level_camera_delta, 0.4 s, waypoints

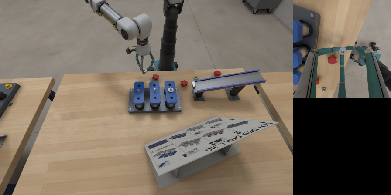R -32 617 607, 0 100 0, 21 0 98, 24, tips 0 -17 199, 17 10 199, -16 9 199. Base. Camera 679, -2 84 54, 100 3 0

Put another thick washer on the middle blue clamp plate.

R538412367500500500485t500513496i483490494m516491494 B500500500
